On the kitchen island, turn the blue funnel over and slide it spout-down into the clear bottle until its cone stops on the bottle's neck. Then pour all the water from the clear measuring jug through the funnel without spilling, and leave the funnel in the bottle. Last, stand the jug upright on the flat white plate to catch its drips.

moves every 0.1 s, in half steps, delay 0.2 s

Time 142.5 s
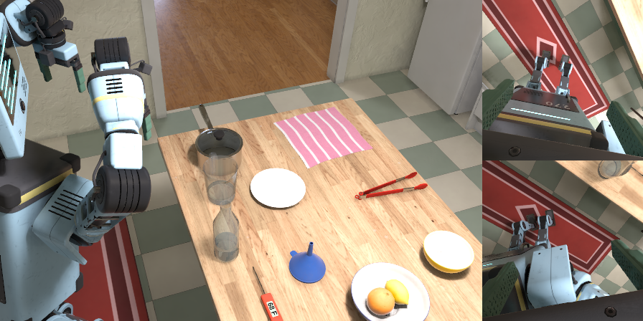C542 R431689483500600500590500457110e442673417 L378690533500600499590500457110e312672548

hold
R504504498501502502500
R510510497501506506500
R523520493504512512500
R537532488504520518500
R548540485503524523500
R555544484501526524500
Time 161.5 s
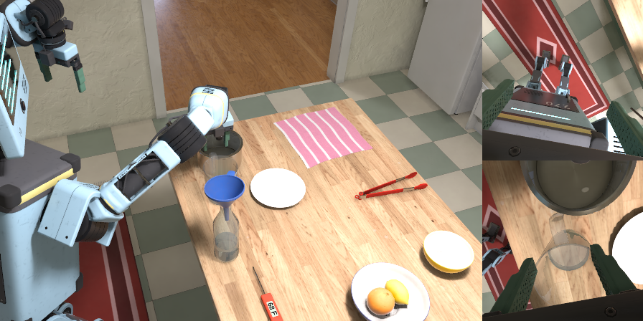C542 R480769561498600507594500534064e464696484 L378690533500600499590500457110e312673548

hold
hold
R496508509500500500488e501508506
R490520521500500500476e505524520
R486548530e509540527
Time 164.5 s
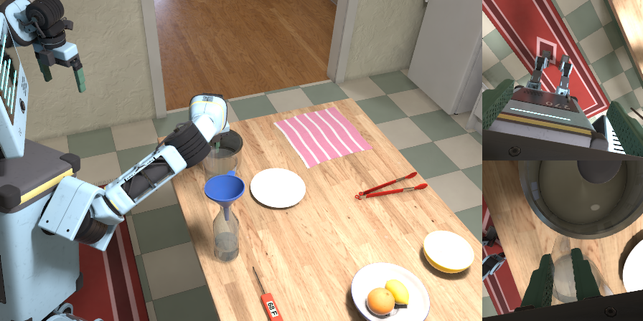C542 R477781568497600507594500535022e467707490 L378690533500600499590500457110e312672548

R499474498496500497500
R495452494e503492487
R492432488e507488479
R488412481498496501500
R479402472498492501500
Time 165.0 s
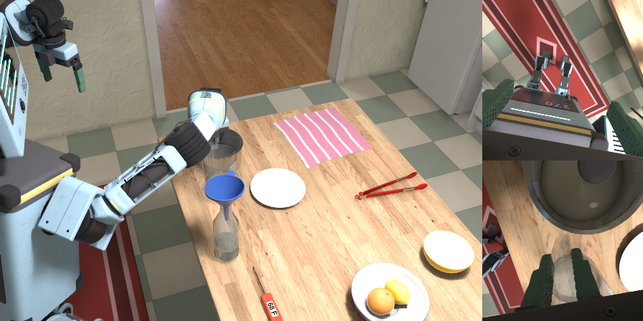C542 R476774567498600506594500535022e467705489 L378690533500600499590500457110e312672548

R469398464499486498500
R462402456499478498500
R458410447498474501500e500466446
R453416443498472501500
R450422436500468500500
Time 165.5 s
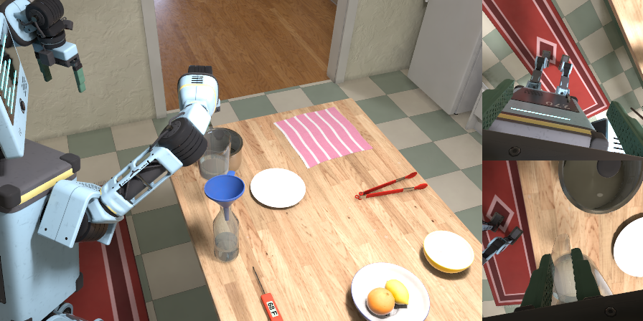C542 R469748558498600506588499547022e466694479 L378690533500600499590500457110e312672548

R448426432500466500500
R450428427503466505500
R454432427508466512500
R465440430513470516500
R473444433517472521500
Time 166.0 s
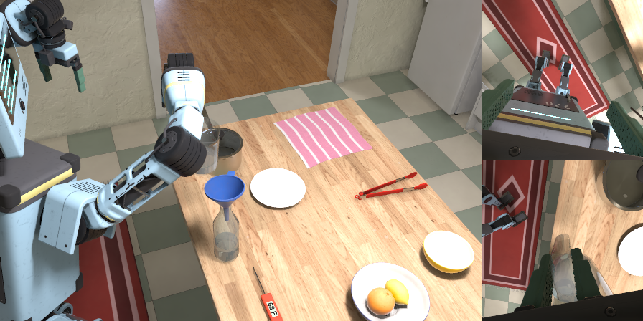C542 R455728540493599508571500571022e466688462 L378690533500600499590500457110e312672548

R479448437517476525500
R486450440518482527500
R493454445520490530500
R500460451518496531500
R509466455518498531500
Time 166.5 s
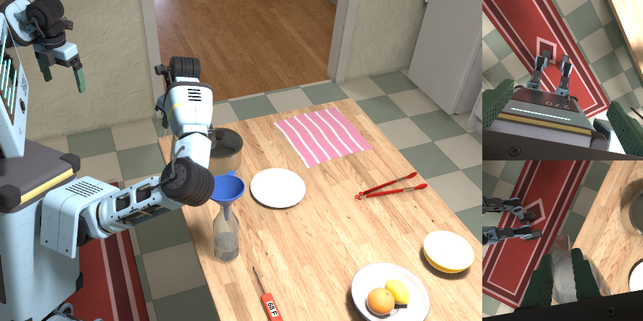C542 R449714523468593521554500584022e472694443 L378690533500600499590500457110e312673548

R514470457521500532500
R521478461521500532500
R525482465520500530500
R528488470516500528500
R530492474515500526500
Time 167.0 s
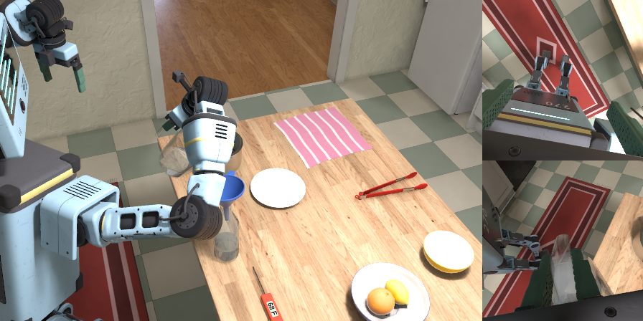C542 R452707511442573536553500585022e477710430 L378690533500600499590500457110e312673548

R527494478513500522500
R524496481512500519500
R519498488509500513500
R513498494506500508500
R505498497503500505500
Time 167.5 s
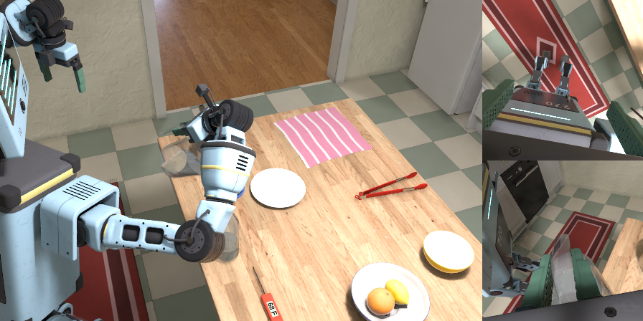C542 R460705505428554545553500585022e479723423 L378690533500600499590500457110e312673548

hold
hold
hold
hold
hold
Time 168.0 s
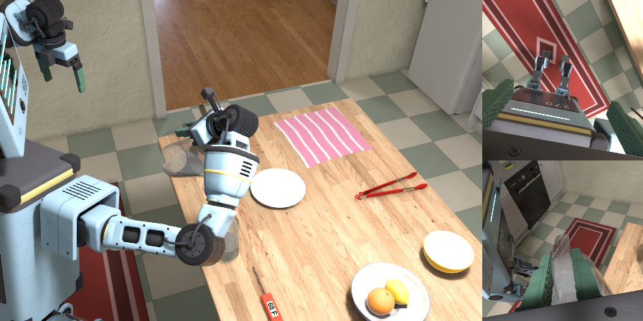C542 R461705504427550546553500585022e479725423 L378690533500600499590500457110e312672548

hold
hold
hold
hold
hold
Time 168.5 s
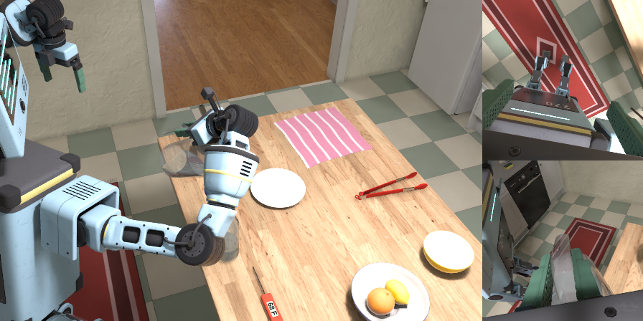C542 R461705504427551546553500585022e479725423 L378690533500600499590500457110e312672548

hold
hold
hold
R504492496505500506500
R511488490509500513500
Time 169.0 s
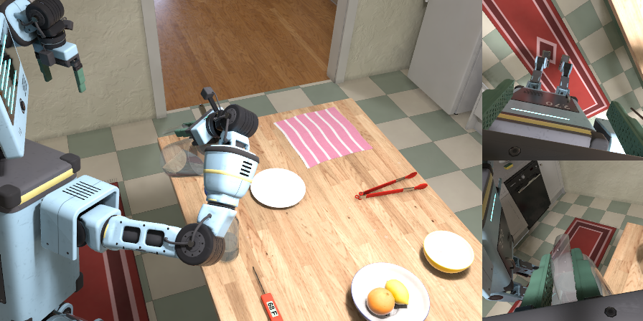C542 R461705504427551546553500585022e479725423 L378690533500600499590500457110e312672548

R514486488510500515500
R517488489509500513500
R513490491508500512500
R511492495506500508500
R507494496504500507500
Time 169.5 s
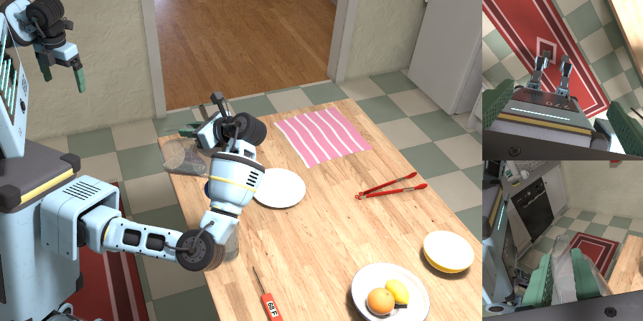C542 R464703502422539549553500585022e479729421 L378690533500600499590500457110e312672548

R504496496503500505500
R504496496503500505500
R505494497504500504500
R504496498
R502498499502500504500
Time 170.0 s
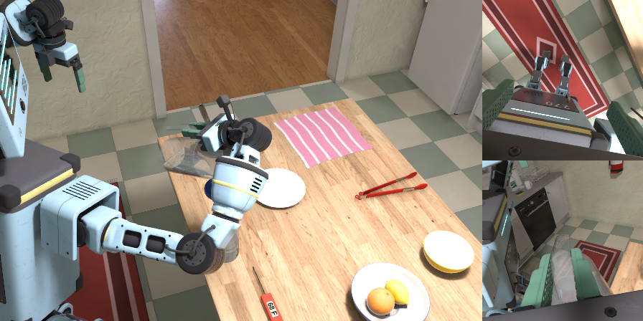C542 R466701501420533550553500585022e479731421 L378690533500600499590500457110e312673548

hold
R502498499
R501498497501500502500
R501498497
R502498499
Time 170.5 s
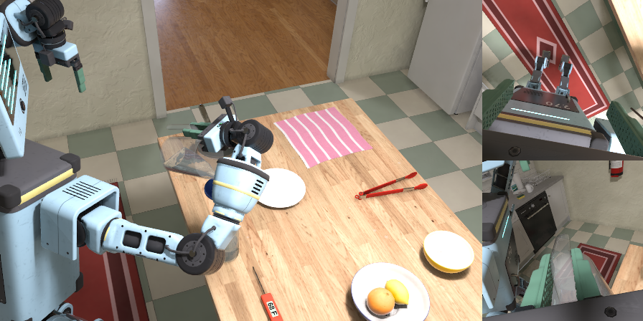C542 R466701501420531550553500585022e479731420 L378690533500600499590500457110e312673548

R502496499501500502500
hold
R502498499502502504500
hold
hold
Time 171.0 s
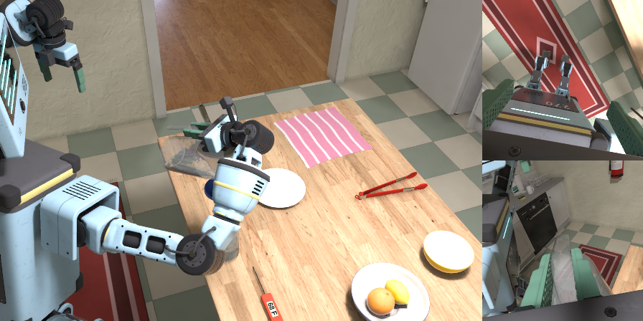C542 R467701500419530551553500585022e479731420 L378690533500600499590500457110e312672548

hold
R502498499
R502498499503500501500
R502498499
R501498497502500504500
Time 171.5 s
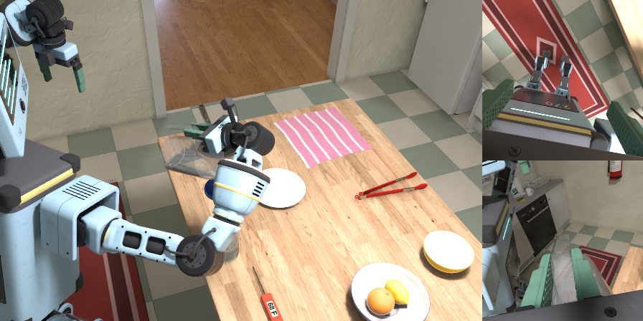C542 R467701500419529551554500584022e479732420 L378690533500600499590500457110e312672548

hold
R500498500
R502496499
R502498499501500502500
R502498499
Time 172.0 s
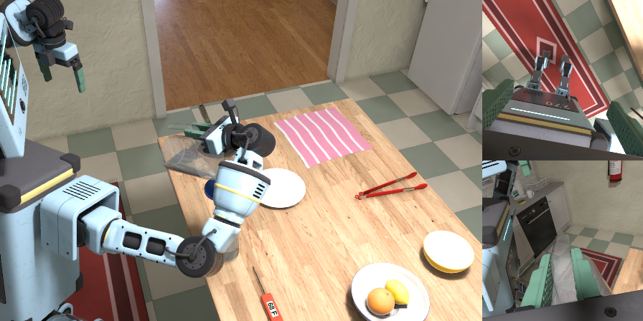C542 R467701500419528552554500584022e479733420 L378690533500600499590500457110e312673548

hold
R501498497501498502500
hold
R500496500502500504500
R502496499
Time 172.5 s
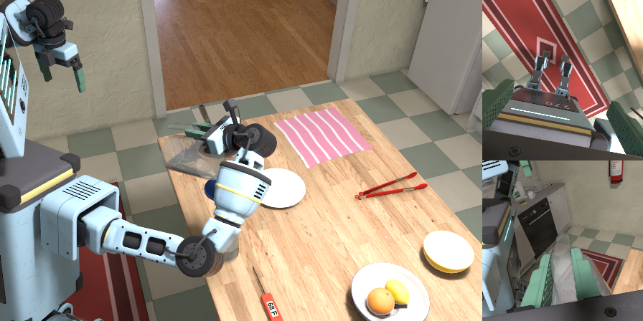C542 R468700499418527551553500585022e479733420 L378690533500600499590500457110e312672548

hold
hold
R502498499501500502500
hold
R502498499501500502500
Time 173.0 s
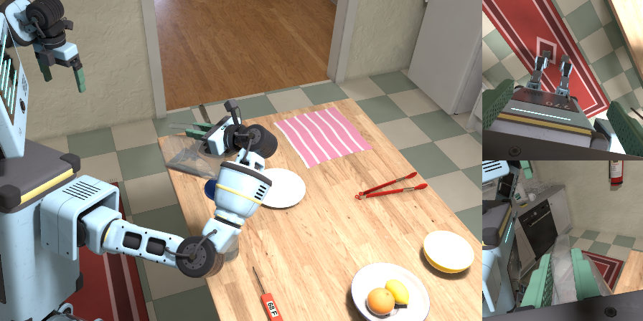C542 R468700499418525552553500585022e479733420 L378690533500600499590500457110e312672548

hold
hold
hold
R500498500503500501500
hold
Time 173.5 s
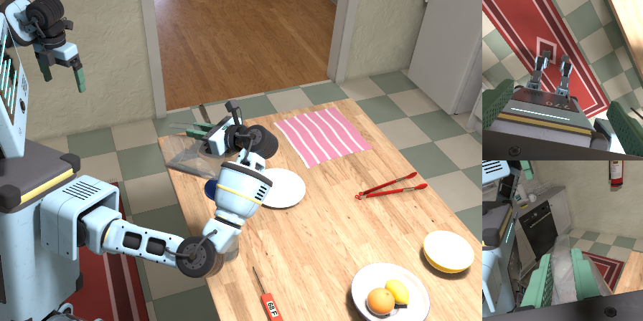C542 R468700499418525552553500585022e479733420 L378690533500600499590500457110e312673548

R501498497501500502500
hold
R502498499502500504500
R502498499
R502498499
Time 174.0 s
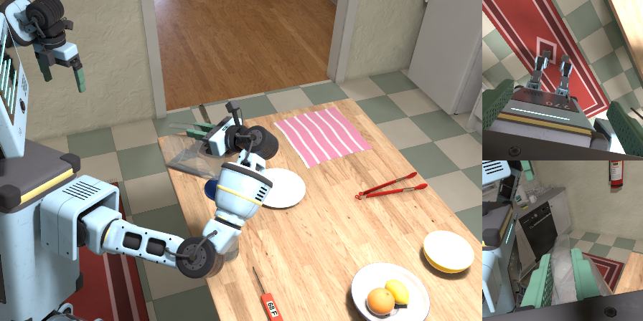C542 R469700499418524552553500585022e479733420 L378690533500600499590500457110e312673548

hold
R502496499501500502500
hold
R502498499502500504500
R501498497
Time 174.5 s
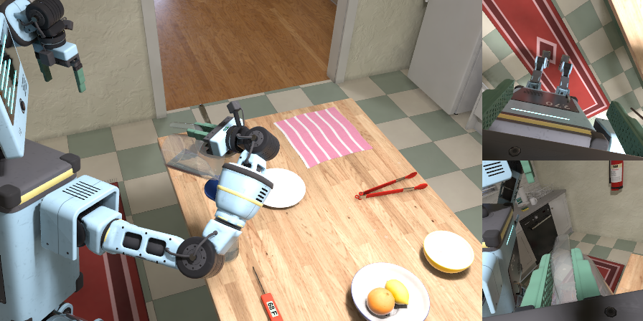C542 R469699499417522552553500585022e479734420 L378690533500600499590500457110e312673548

hold
R502498499
R502498499501500502500
R502498499
R502498499504500503500
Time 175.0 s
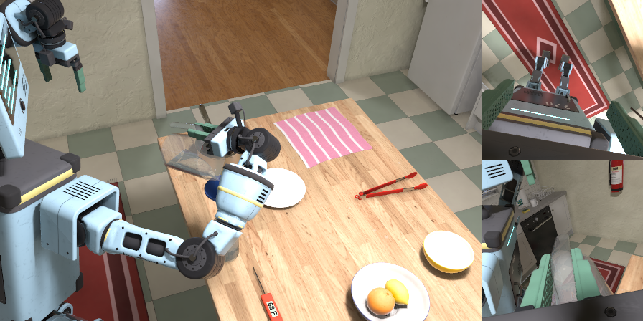C542 R470699498417521552553500585022e479734420 L378690533500600499590500457110e312672548

R502498499
R501498497501500502500
R501498497
R502498499501500502500
R502498499
